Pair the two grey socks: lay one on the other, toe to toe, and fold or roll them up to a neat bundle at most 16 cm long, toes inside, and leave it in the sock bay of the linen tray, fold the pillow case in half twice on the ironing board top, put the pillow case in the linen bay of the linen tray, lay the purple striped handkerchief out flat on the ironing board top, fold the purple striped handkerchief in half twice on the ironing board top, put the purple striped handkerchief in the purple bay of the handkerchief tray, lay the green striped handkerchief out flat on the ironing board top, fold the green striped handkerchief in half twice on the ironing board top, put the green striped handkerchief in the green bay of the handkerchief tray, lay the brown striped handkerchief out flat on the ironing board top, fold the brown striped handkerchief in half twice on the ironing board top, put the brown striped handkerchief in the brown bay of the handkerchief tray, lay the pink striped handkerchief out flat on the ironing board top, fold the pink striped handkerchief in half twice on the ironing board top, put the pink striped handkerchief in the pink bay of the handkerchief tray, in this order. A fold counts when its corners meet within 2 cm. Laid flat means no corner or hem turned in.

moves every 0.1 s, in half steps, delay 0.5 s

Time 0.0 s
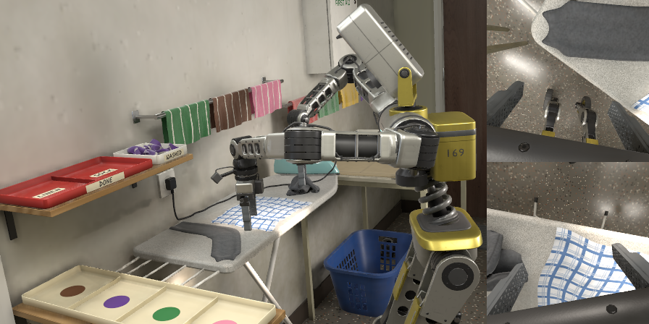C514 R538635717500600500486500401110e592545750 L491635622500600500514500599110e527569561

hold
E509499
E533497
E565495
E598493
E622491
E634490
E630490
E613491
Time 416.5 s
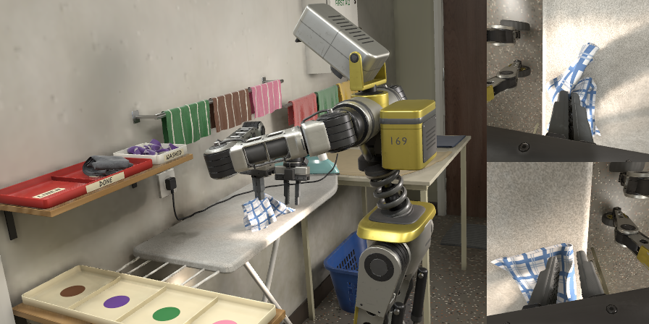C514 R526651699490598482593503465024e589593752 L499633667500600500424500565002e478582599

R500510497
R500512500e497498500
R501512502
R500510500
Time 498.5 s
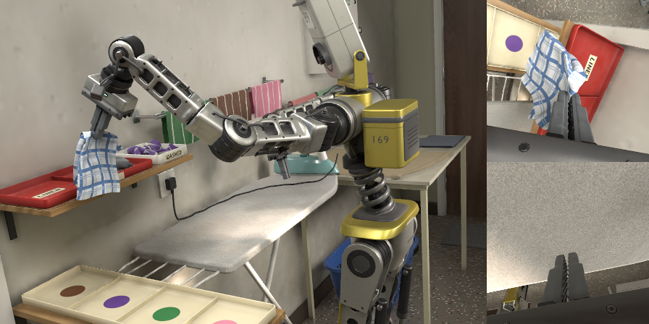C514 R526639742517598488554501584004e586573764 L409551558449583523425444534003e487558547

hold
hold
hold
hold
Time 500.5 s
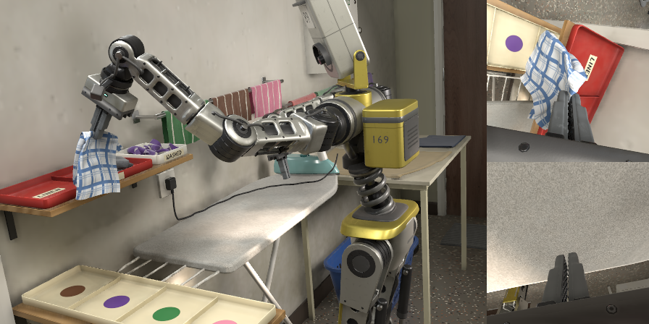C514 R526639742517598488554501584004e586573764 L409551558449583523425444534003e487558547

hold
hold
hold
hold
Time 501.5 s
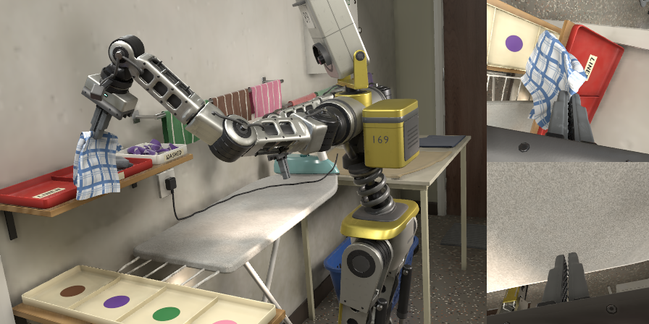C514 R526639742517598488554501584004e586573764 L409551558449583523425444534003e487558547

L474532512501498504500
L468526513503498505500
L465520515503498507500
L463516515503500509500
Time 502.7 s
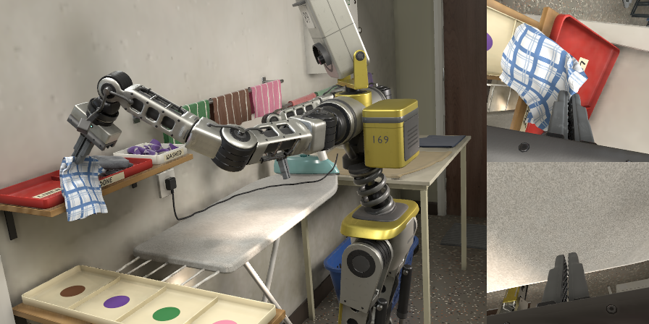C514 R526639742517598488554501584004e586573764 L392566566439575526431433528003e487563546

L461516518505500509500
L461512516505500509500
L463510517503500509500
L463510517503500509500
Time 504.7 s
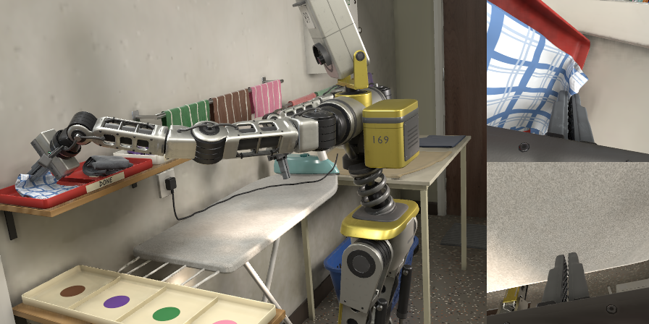C514 R526639742517598488554501584004e586573764 L359577581422555531449416521003e472563569

L485468508506492513500
L491454503506494511500
L502448502
L512452504498500500505
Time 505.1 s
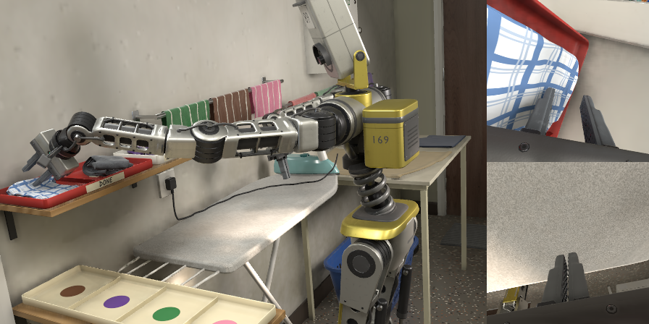C514 R526639742517598488554501584004e586573764 L358575581421552532452415520034e471563570

L524458502495502491500
L535466497494504483497
L545472497493504481500
L551480497492504483500
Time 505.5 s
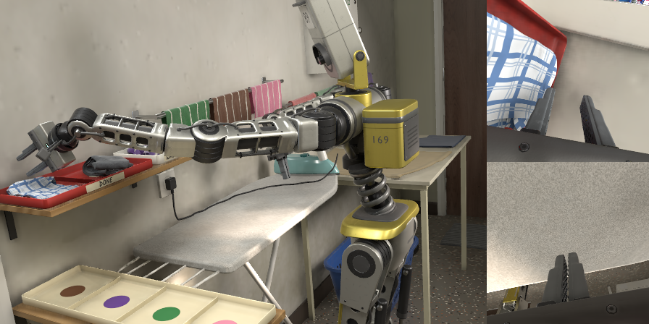C514 R526639742517598488554501584004e586573764 L356566582416545531457411515034e471562570

L555486494493504481500
L555490496493504481500e516486474
L555496496491504478500
L555502494491504476500
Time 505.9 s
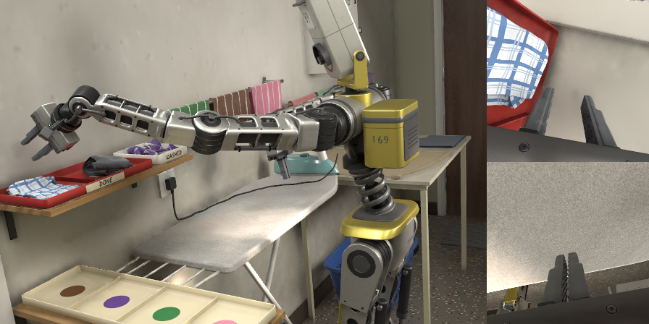C514 R526639742517598488554501584004e586573764 L363558582422555530449416520036e473556569

L555506498491504476500
L557510500489504478500
L546510501492504483500
L532508501496502487500
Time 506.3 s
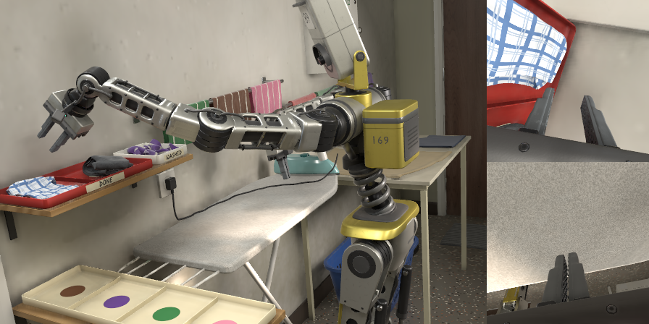C514 R526639742517598488554501584004e586573764 L376556581432567528438426526036e476554563

L516504500
hold
hold
hold
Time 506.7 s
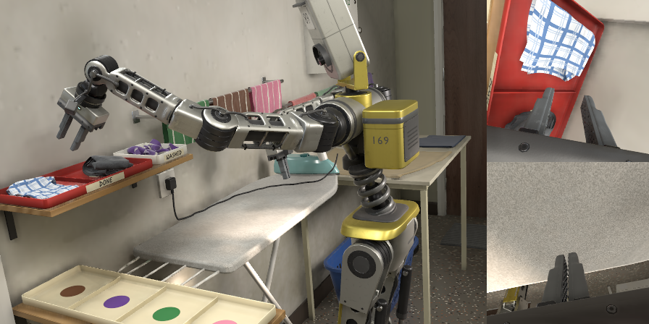C514 R526639742517598488554501584004e586573764 L387558581444579525428438533036e478554560

hold
L492510497498500498495
L485522492498500498485
L479534489498498498500
L478542485498496498490
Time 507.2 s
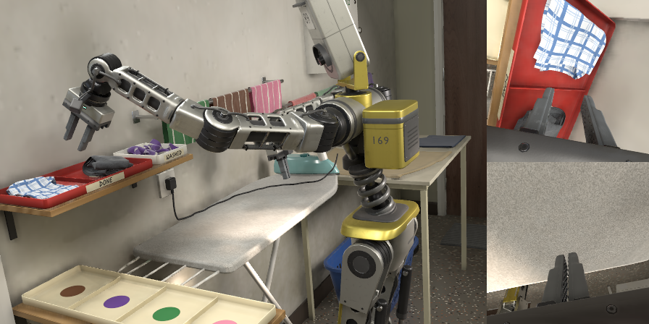C514 R526639742517598488554501584004e586573764 L389558581446581524427441533036e478554559

L476548484498498498500
L476554484499498496497
L478556487
L481552489500498500500
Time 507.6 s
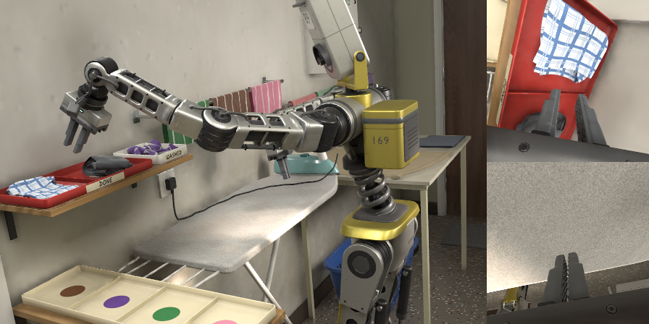C514 R526639742517598488554501584004e586573764 L387563579447582523425442533021e477555561

L487540490
L491526493
L496512497
L500504502500500500504
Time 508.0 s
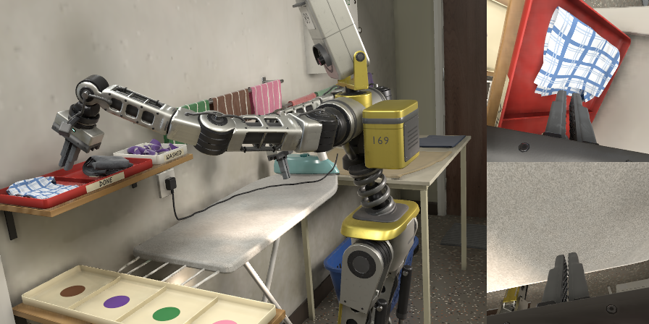C514 R526639742517598488554501584004e586573764 L381574576449583522423445533006e475558563

L500500500500500500504
L500500498500500500496
hold
L500500500
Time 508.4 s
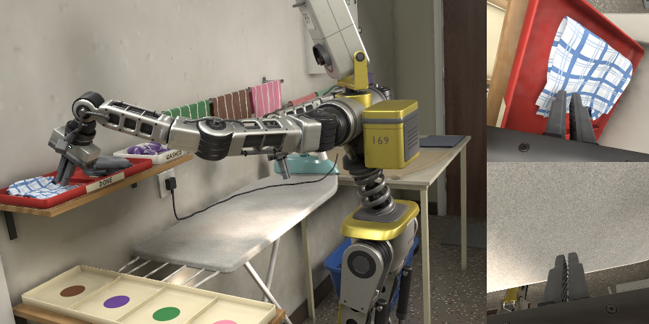C514 R526639742517598488554501584004e586573764 L379581575449583522423444532006e475560562

hold
hold
L500502502
L499506504
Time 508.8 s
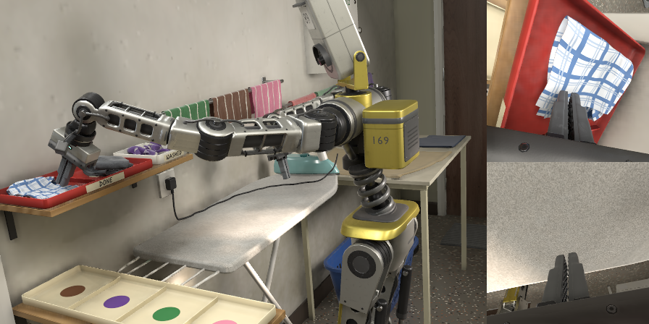C514 R526639742517598488554501584004e586573764 L379581574449583522423444532003e475560562

L502508502500498500500
L502508502
L500508500
L500508500
L500508500
L500508500
L500508500
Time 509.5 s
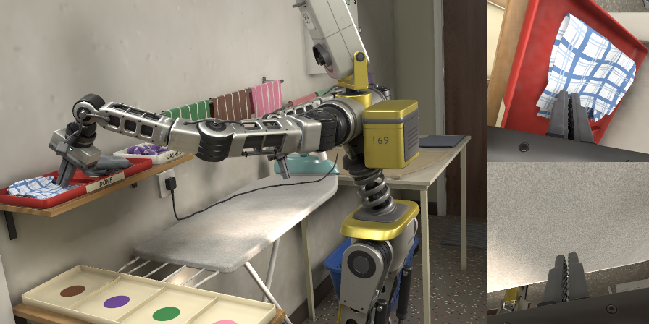C514 R526639742517598488554501584004e586573764 L379582575448583521423444531003e476561561

hold
L500500500
hold
hold
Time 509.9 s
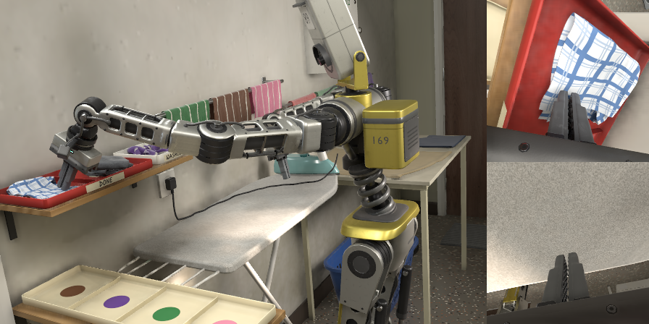C514 R526639742517598488554501584004e586573764 L379584575448583521423444531003e476562561

hold
hold
hold
hold
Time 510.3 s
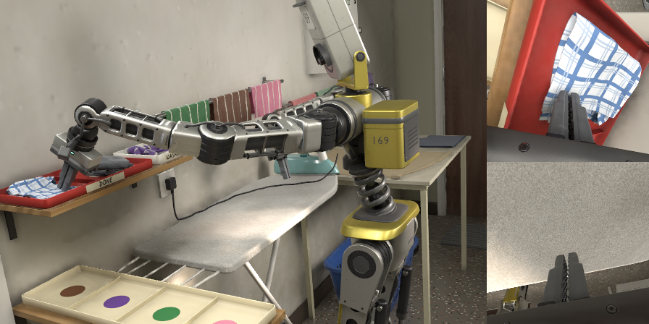C514 R526639742517598488554501584004e586573764 L379584575448583521423444531003e476562561

hold
L500502502
L499502506
L499502510
L498500512
L498500512
L499500510
L501500510
L500500512
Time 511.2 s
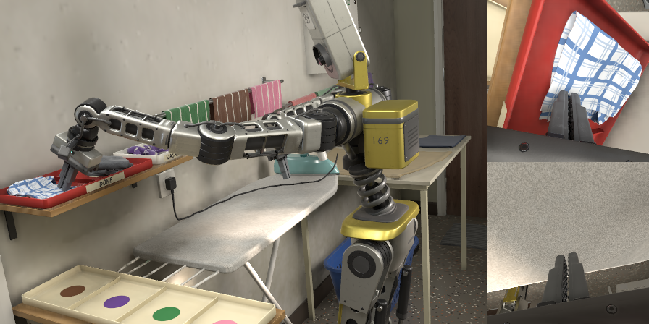C514 R526639742517598488554501584004e586573764 L379584576448583521423444531003e476562561

L499500508
hold
hold
L500492500
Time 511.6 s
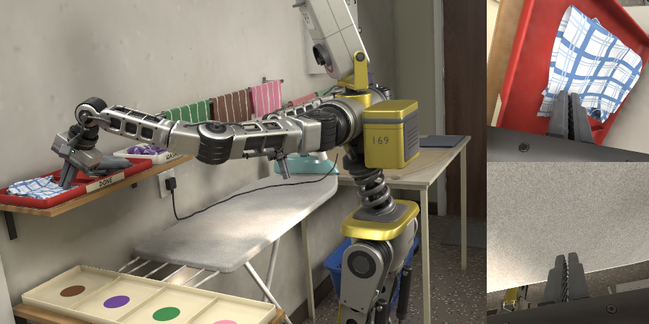C514 R526639742517598488554501584004e586573764 L379584579448583521423444531003e476562562

L502484498
L507480493
L510480487
L511484479
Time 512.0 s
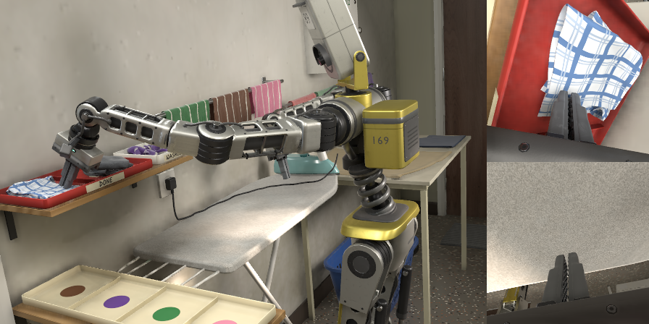C514 R526639742517598488554501584004e586573764 L379584580448583521423444531003e475562562

L512490473
L510494475
L504498484
L501500494
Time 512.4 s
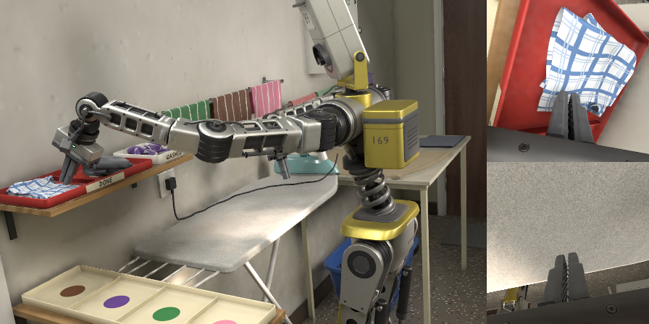C514 R526639742517598488554501584004e586573764 L381580578448583521423444531003e476561561

hold
L500500498
hold
hold
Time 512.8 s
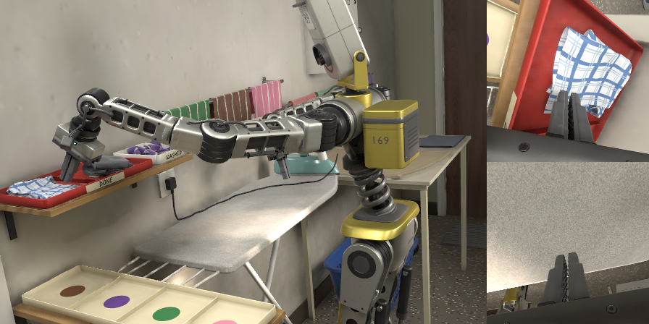C514 R526639741517598488554501584004e586573764 L382578573448583521423444532003e477561559

hold
L502502502500502500500
L503506505500506500500
L503508507500510500500
L503508509500510502500
L505510509500508502500
L505510507500510500500
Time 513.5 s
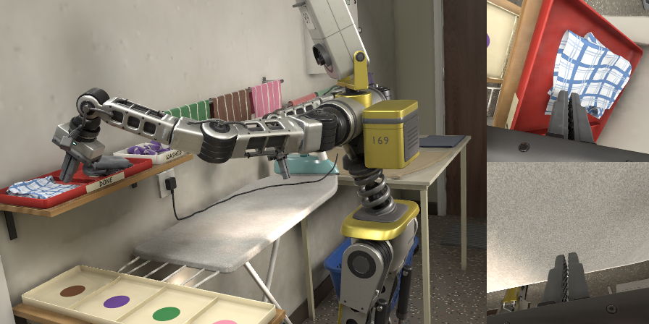C514 R526639742517598488554501584004e586573764 L383578573448583521423444532003e477561559

L503510505500508500500
L499510504
L500512502
L500512502
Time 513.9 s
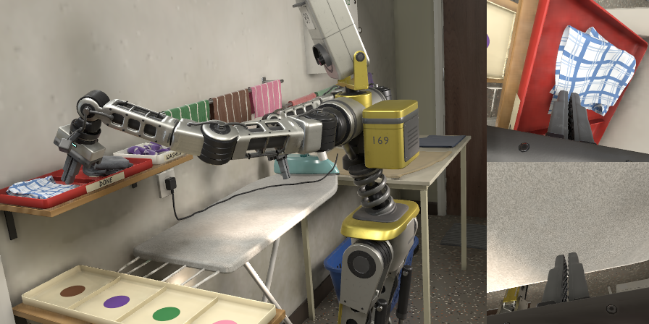C514 R526639742517598488554501584004e586573764 L383580575449583524426444537003e478562557

L500510500
L500508500
L500508500
L500508500
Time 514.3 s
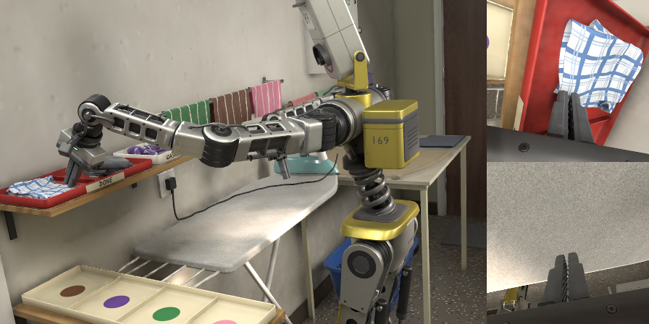C514 R526639742517598488554501584004e586573764 L384582576450583526428444540003e478563557

L500500500
hold
hold
hold
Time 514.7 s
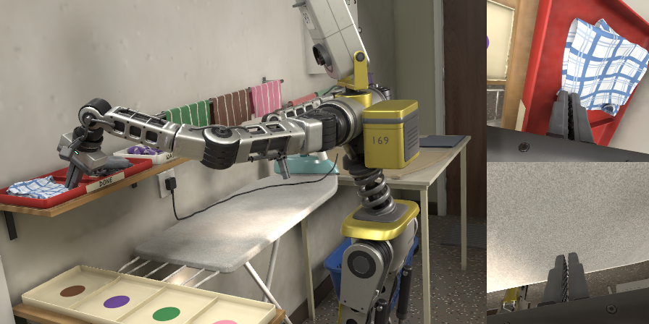C514 R526639742517598488554501584004e586573764 L384585576450583527428444540003e479564556

hold
hold
hold
hold
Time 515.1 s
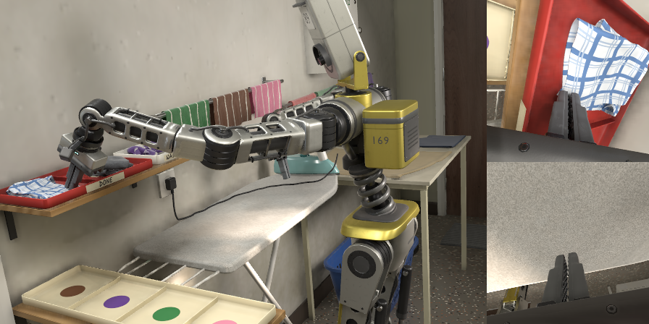C514 R526639742517598488554501584004e586573764 L384584576450583526428444540003e479564556

L498502502
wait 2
L501502504
L503502509
L504502511
L504502513
L504502511
L504502511
L504502511
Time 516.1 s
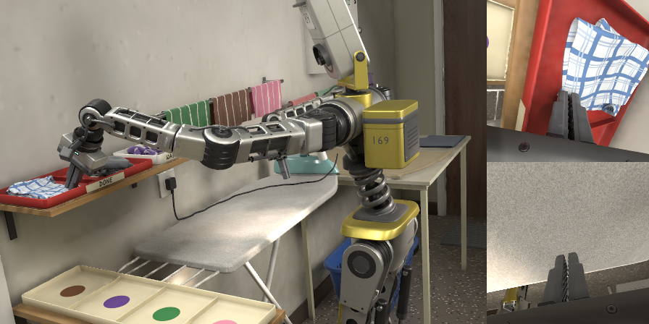C514 R526639742517598488554501584004e586573764 L384585576450583526428444540003e479564556

L504502511
L504502511
L504502511
L504502511
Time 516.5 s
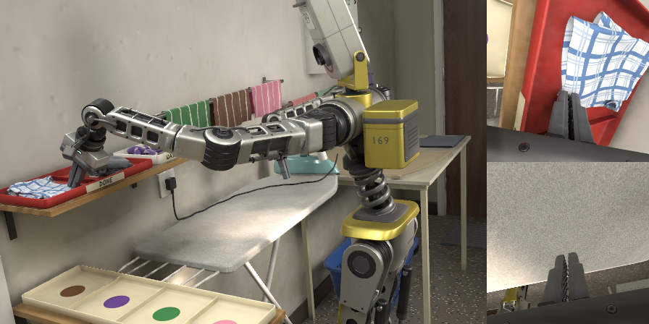C514 R526639742517598488554501584004e586573764 L385585579450583526428444540003e479565555

L504502511
hold
hold
hold
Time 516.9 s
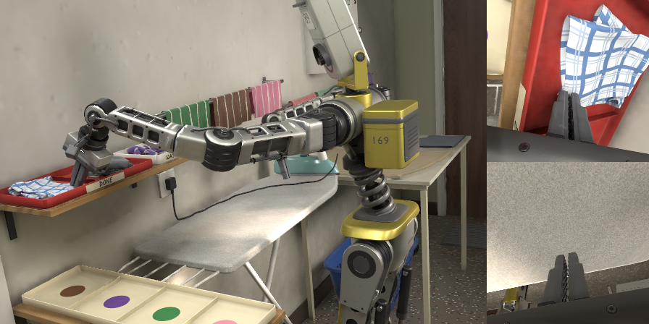C514 R526639742517598488554501584004e586573764 L386585581450583526428444540003e480565554

L502492502
L502482500500502498506
L502476498496508501500
L505476495489516504505
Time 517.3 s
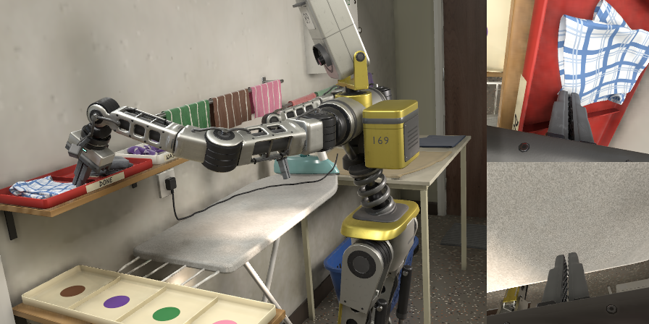C514 R526639742517598488554501584004e586573764 L387585582450583526428443540003e480565554

L503478492485522508500
L499482492483526508505
L495488493483528508500
L495492493483528508505
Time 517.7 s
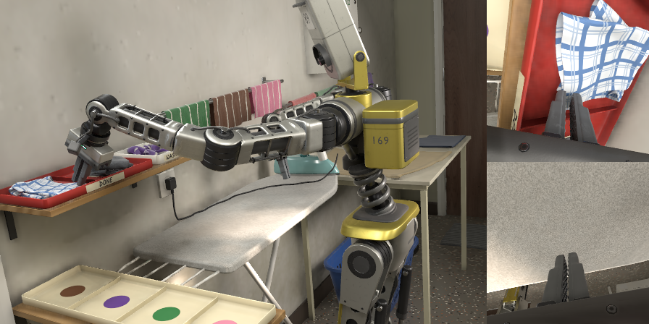C514 R526639742517598488554501584004e586573764 L387582582451583527429444542008e479564555

L497494491483526508500
L497494491483526508506
L495494491481528507500
L495496491480528509505
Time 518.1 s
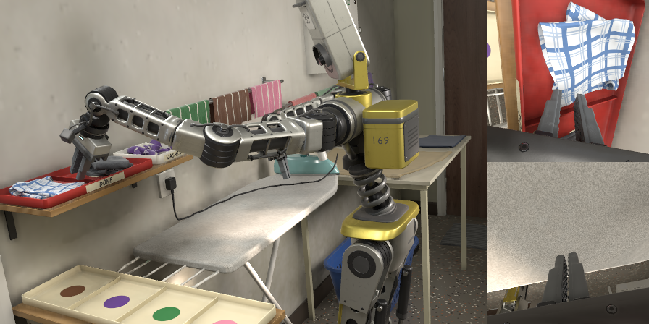C514 R526639742517598488554501584004e586573764 L387578581451583526442447562018e478562557

L497498491482526510500
L497500491483526508505
L497500493483528508500
L497500493481528507505
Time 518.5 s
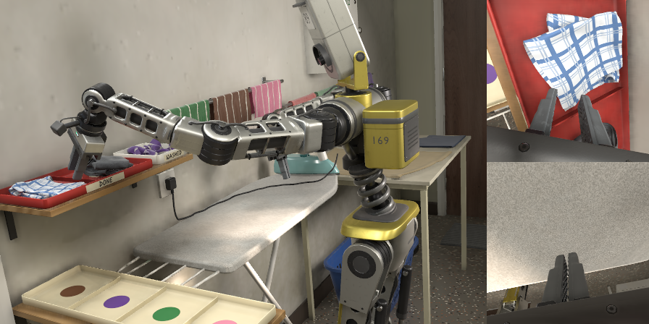C514 R526639742517598488554501584004e586573764 L386576579452584524460454579029e478561558

L497500491481526507500
L497502493483526508506
L497502493483526508500
L497504493483528508505
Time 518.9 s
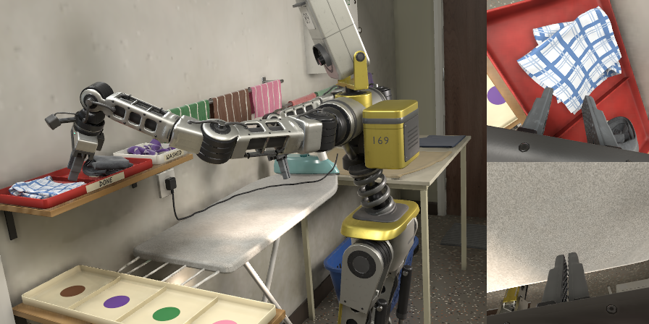C514 R526639742517598488554501584004e586573764 L386576577451584523481464591039e477561559

L499504494483528508500
L499506494483526508505
L499508494482526510500
L497508493483526508500
